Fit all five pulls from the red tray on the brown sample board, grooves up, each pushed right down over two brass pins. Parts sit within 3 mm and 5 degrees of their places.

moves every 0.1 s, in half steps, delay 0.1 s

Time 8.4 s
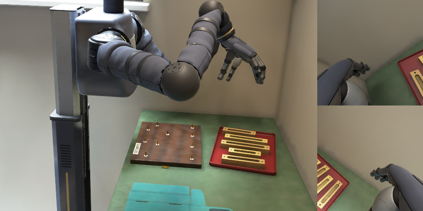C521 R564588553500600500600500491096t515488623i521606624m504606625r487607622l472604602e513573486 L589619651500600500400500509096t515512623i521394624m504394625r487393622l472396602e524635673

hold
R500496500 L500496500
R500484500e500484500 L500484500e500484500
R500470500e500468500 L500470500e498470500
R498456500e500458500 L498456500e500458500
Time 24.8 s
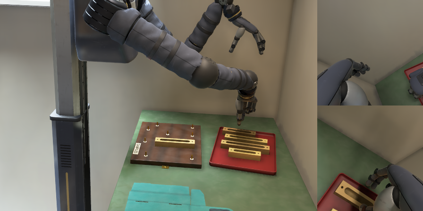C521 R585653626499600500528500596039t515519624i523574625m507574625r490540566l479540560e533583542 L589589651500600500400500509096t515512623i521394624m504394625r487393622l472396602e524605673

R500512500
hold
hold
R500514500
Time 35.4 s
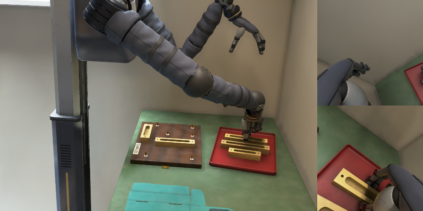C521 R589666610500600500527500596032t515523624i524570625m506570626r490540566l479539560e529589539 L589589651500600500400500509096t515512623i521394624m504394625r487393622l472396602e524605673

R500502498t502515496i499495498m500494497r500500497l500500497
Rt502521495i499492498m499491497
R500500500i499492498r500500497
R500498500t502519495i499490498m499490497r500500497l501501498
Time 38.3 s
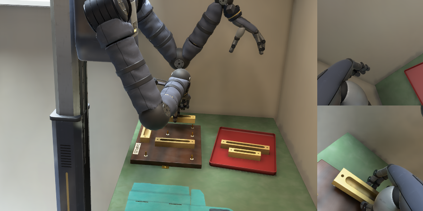C521 R521656636500600500509500600029t515525624i524569625m506568625r490543556l478542551e499615536 L589589651500600500400500509096t515512623i521394624m504394625r487393622l472396602e524605673

R500510498
R498508500
R498508500
R500510500
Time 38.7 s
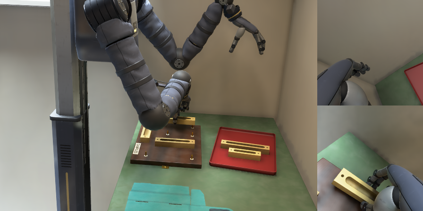C521 R521658636499600500509500600029t515525624i524569625m506568625r490543556l478542551e498615536 L589589651500600500400500509096t515512623i521394624m504394625r487393622l472396602e524605673

R500512500
R500510500
R500506500
hold
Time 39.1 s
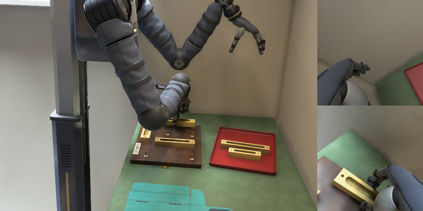C521 R521660636499600500509500600029t515525624i524569625m506568625r490543556l478542551e498615536 L589589651500600500400500509096t515512623i521394624m504394625r487393622l472396602e524605673

hold
hold
R500504500
R500510500
R500512500
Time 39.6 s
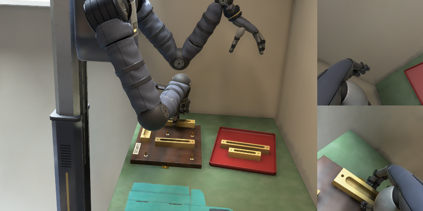C521 R521661636499600500509500600029t515525624i524569625m506568625r490543556l478542551e497615536 L589589651500600500400500509096t515512623i521394624m504394625r487393622l472396602e524605673

R500510500
R500508500
R498506500t501514496i499493498m500493498
R498504500t500505499i500498499m500498499
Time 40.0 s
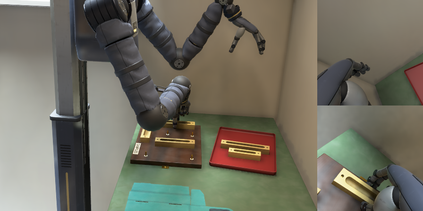C521 R521663636499600500509500600029t515525624i524568625m506568625r490543556l478542551e497616536 L589589651500600500400500509096t515512623i521394624m504394625r487393622l472396602e524605673

R500500500t500499500i500501500m500501500
Rt500498500i500503500m500503500
Rt500497500i500504500m500504500
Rt500497500i500504500m500504500
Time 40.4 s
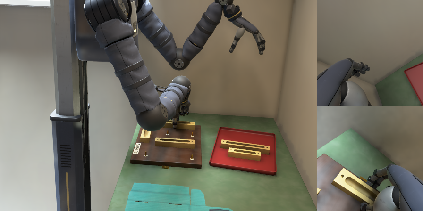C521 R521663636499600500509500600033t515522624i524570625m506570625r490543556l478542551e497616536 L589589651500600500400500509096t515512623i521394624m504394625r487393622l472396602e524605673

Rm500503500
R500496500r500497503l500500503
R500470498i500501500r500498506l500499504
R506444496r500499505l501497506
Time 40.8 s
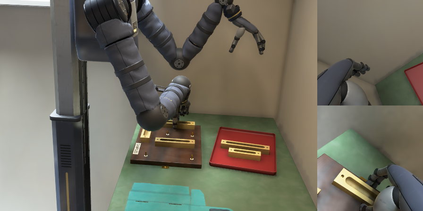C521 R521663636499600500509500600039t515520624i524574625m506574625r490542556l478542551e497616536 L589589651500600500400500509096t515512623i521394624m504394625r487393622l472396602e524605673

R531432481r500500503l501498503e533480483
R560434461500504500500r500500502l500500502e531480479
R588456444500508500500r500500502l500500502e517484475
R601482436500508500500
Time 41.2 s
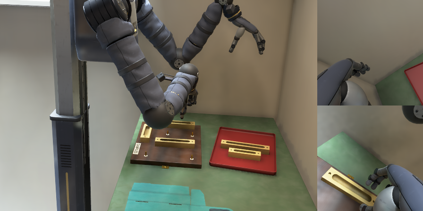C521 R530648630499600501511500599040t515520624i524574625m506574625r490540562l478540556e502613533 L589589651500600500400500509096t515512623i521394624m504394625r487393622l472396602e524605673

R609496431500508500500r500500502
R609498433500508500500r500500502l501500501
R609500433498510500500r500500502
R609500433500510498500r500500502
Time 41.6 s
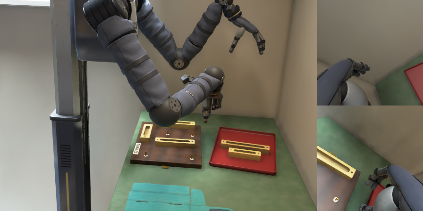C521 R550647617499600501516500599040t515520624i524574625m506574625r490540564l478540558e506608527 L589589651500600500400500509096t515512623i521394624m504394625r487393622l472396602e524605673

R609502431500510498500l500499501
R605504433500510500500
R597514440500508500500
R584528448498506498500
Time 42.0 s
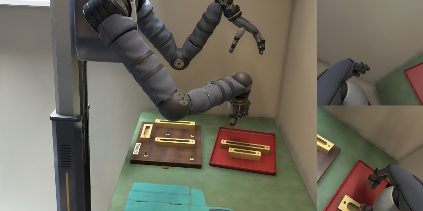C521 R575648601499600501524500597040t515520624i524574625m506574625r490540566l478539560e512602525 L589589651500600500400500509096t515512623i521394624m504394625r487393622l472396602e524605673

R553542466
R521546485
R504532496
hold
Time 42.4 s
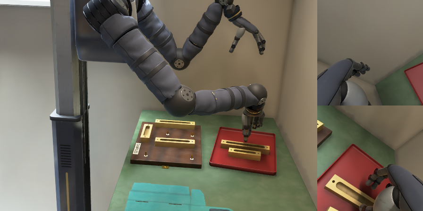C521 R585656595500600500526500597040t515520624i524574625m506574625r490540566l478539560e516600528 L589589651500600500400500509096t515512623i521394624m504394625r487393622l472396602e524605673

hold
hold
R500512500
R500526500
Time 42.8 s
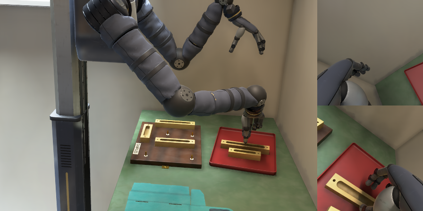C521 R585657595500600500525500597040t515520624i524574625m506574625r490540566l478539560e516601528 L589589651500600500400500509096t515512623i521394624m504394625r487393622l472396602e524605673

R500534502
R500534502t500504500i500496500m500496500
R500530500t500505500m500495500
R500522500i500496500
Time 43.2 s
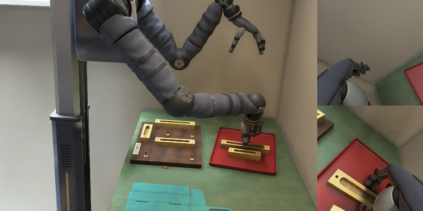C521 R585663595500600500525500597038t515520624i524574625m506573625r490540566l478539560e515602531 L589589651500600500400500509096t515512623i521394624m504394625r487393622l472396602e524605673

R500510500t500504500i500496500m500495500
Rt500499500i500496500m501500500
Ri500498500m500501500
Rt500508499i499498500m500497499r500500499l501500499
Rt501517497i499495499m499493498r500500497l501500497
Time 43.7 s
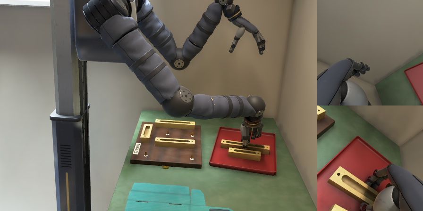C521 R585666595500600500525500597033t515522624i524569625m507570625r490540566l478539560e515602532 L589589651500600500400500509096t515512623i521394624m504394625r487393622l472396602e524605673

Rt502522495i499492498m500490497
R500494500i499491497r500500497
R500478500t502520494i499489497m500488496r500500497l501501497
R498458500
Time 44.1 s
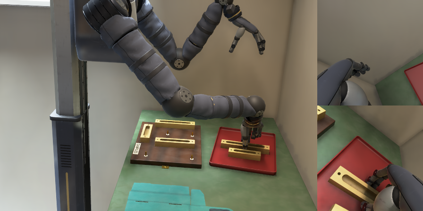C521 R585666595500600500526500597029t515525624i524569625m506569625r490540563l479539557e515602532 L589589651500600500400500509096t515512623i521394624m504394625r487393622l472396602e524605673

R490434496r500500497
R474422489r500501497l500500498
R441432477502496500500
R408454466502492502500r500501497l500500498
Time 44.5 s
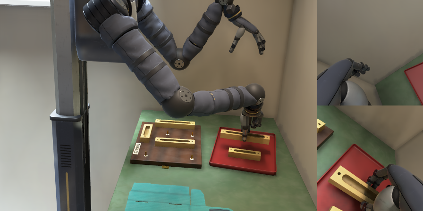C521 R583653594501600499526500597029t515525624i524568625m507568625r490540560l479540554e515600525 L589589651500600500400500509096t515512623i521394624m504394625r487393622l472396602e524605673

R388478457500492502500
R384492455500492502500
R382500455500492502500r500501499l500501499
R384502457500490502500e423488425
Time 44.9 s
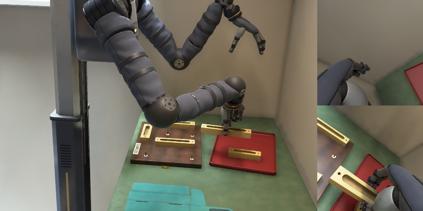C521 R561647586501600500520500598029t515525624i524568625m507568625r490541557l479540552e501602508 L589589651500600500400500509096t515512623i521394624m504394625r487393622l472396602e524605673

R384502457500490502500e423478427
R384502455500492502500r499501499l500501499e421472431
R382502455500492502500e419464433
R386506457500492502500
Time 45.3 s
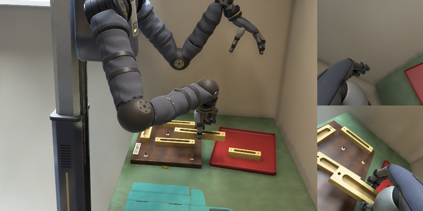C521 R539647578501600500515500599029t515525624i524568625m507568625r490542557l478541551e484598493 L589589651500600500400500509096t515512623i521394624m504394625r487393622l472396602e524605673

R400516462500494502500
R419528470500496502500
R453538482
R482540495500498500500
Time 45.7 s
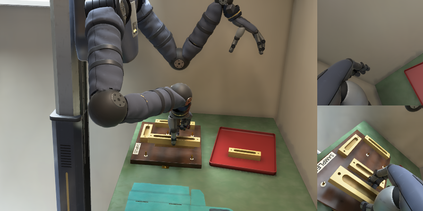C521 R515650569500600500510500599029t515525624i524568625m507568625r489542556l478542551e468590483 L589589651500600500400500509096t515512623i521394624m504394625r487393622l472396602e524605673

R498526500
R502510500
hold
hold
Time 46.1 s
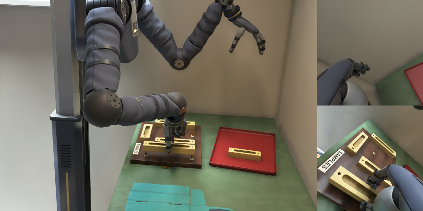C521 R513656568500600500509500600029t515525624i524568625m507568625r489542556l478542551e466590483 L589589651500600500400500509096t515512623i521394624m504394625r487393622l472396602e524605673

R500502500
R500506500498500498500
R500508500
R500510500
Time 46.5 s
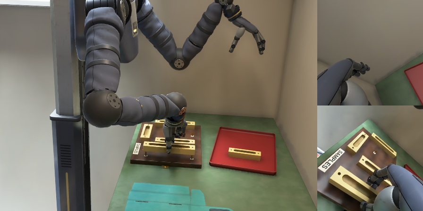C521 R513657568501600500509500600029t515525624i524568625m507568625r489542556l478542551e466591483 L589589651500600500400500509096t515512623i521394624m504394625r487393622l472396602e524605673

R500510500
R498510500
R498510500
R500510500
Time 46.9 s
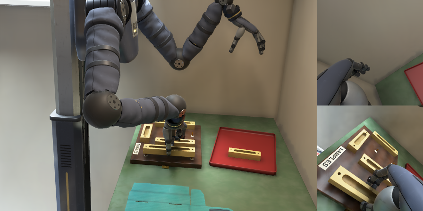C521 R513659568501600499509501600029t515525624i524568625m507568625r489542556l478542551e466591484 L589589651500600500400500509096t515512623i521394624m504394625r487393622l472396602e524605673

R500506500
hold
hold
R500506500
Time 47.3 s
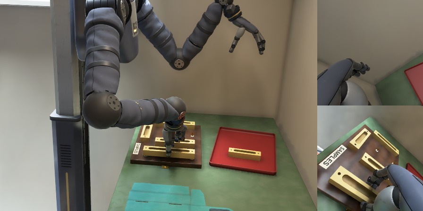C521 R513660568501600499509501600029t515525624i524568625m507568625r489542556l478542551e466592484 L589589651500600500400500509096t515512623i521394624m504394625r487393622l472396602e524605673

R500510500
R500512500
R500510500
R500508500
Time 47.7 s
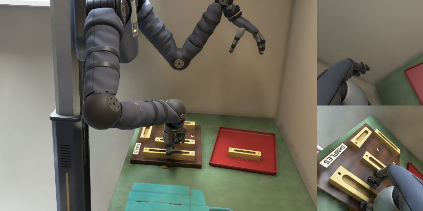C521 R513663568501600499509501600029t515525624i524568625m507568625r489542556l478542551e466593485 L589589651500600500400500509096t515512623i521394624m504394625r487393622l472396602e524605673

R500506500t501516496i499493498m499492497
R500502500t500506499i500498499m500497499
R500500500t500499500i500501500m500501500
R500500500t500498500i500502500m500502500
Rt500497500i500503500m500504500
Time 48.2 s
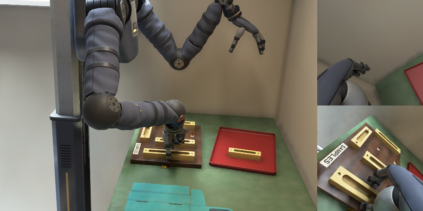C521 R513663568501600499509501600030t515524624i524569625m506569625r489542556l478542551e466593485 L589589651500600500400500509096t515512623i521394624m504394625r487393622l472396602e524605673

Rt500496500i500505500m500504500
Rt500495500i500505500m500506500r500500503l500498504
Ri500504500r500499504l500499503
R500498500t500498500r500498507l501498506
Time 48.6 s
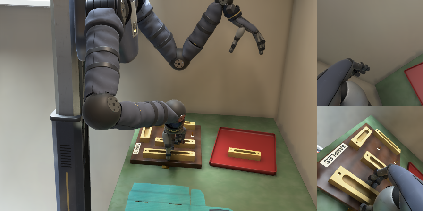C521 R513663568501600499509501600040t515519624i524574625m506574625r489542556l478541551e466593485 L589589651500600500400500509096t515512623i521394624m504394625r487393622l472396602e524605673

R500480500r500499504
R502454500r500501504l500500503
R522436505r500500502l500500502e522482489
R552432510500502500500r500500502
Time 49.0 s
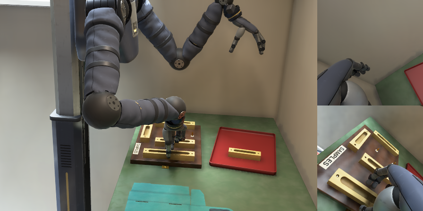C521 R513658568501600499509501600044t515517624i524576625m506576625r490541563l478539557e466591484 L589589651500600500400500509096t515512623i521394624m504394625r487393622l472396602e524605673

R585448516500506500500l501499502
R605472521502508502500r500500501l501500501
R617490523500508502500r500499501l501500501
R619496521500508500500
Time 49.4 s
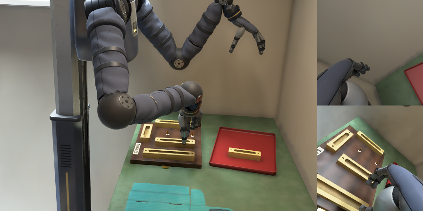C521 R529648571501600500513500599044t515517624i524576625m506576625r490541565l479539559e477594487 L589589651500600500400500509096t515512623i521394624m504394625r487393622l472396602e524605673

R619498523500508498500r500499501
R617500523500508500500
R617500523500508500500
R619502521500508500500
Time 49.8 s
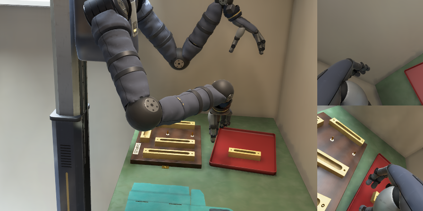C521 R554647576500600500518500598044t515517624i524576625m506576625r490540566l479539559e494599500 L589589651500600500400500509096t515512623i521394624m504394625r487393622l472396602e524605673

R609512519500508498500
R595526518500506498500
R565538511
R530546505500502498500
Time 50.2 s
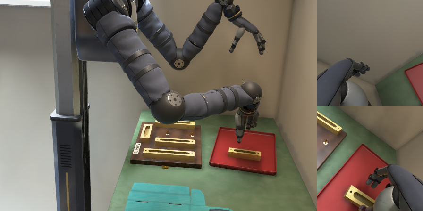C521 R577650580499600500523500597044t515517624i524576625m506576625r490540566l479539559e509599513 L589589651500600500400500509096t515512623i521394624m504394625r487393622l472396602e524605673

R506538500
hold
hold
hold
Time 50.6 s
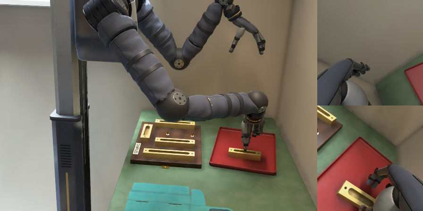C521 R581657580500600500524500597044t515517624i524576625m506576625r490540566l479539559e511600518 L589589651500600500400500509096t515512623i521394624m504394625r487393622l472396602e524605673

R500514500
R502526500
R500534500
R500534500t500504500i500497500m500496500
